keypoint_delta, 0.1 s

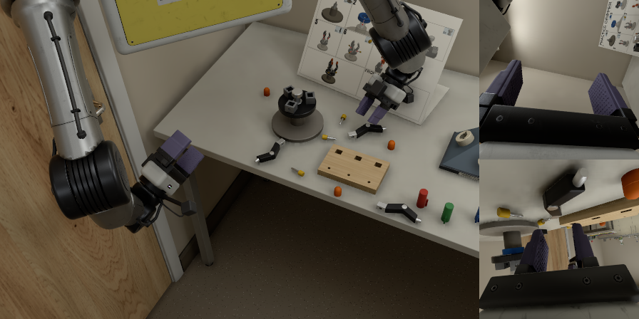R 263 1036 1090, -58 71 -40, 57 0 -82, 37. L -180 810 787, 69 -37 62, 11 90 42, 94. Base. Camera 1100, -6 73 68, 100 9 0

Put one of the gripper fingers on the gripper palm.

R491519497503500495499500503 L499500500 B500500500
